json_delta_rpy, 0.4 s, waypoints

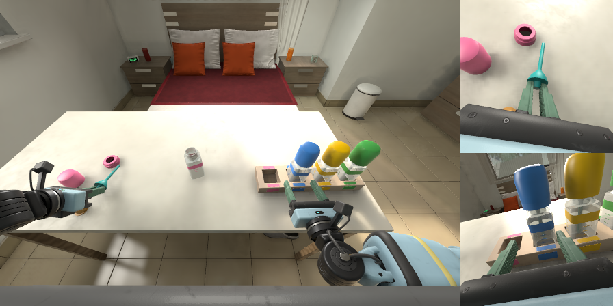R 453 -214 70, 98 4 -17, 4 -100 0, 72. L 453 426 36, 65 -6 -76, -9 -100 0, 13. Base. Head 0 49. Camera 201 0 503, 66 0 -75, 0 -100 0

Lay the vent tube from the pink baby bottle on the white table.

{"right": {"position": {"x": 0.4, "y": -11.4, "z": -0.6}, "rotation": {"roll": 0.0, "pitch": 0.0, "yaw": -0.2}}, "left": {"position": {"x": -0.9, "y": 0.0, "z": -5.9}, "rotation": {"roll": 0.0, "pitch": 0.0, "yaw": 0.1}, "grip": 0.07}, "base": {"forward": -0.1, "left": -0.1, "turn_left": 0.0}}
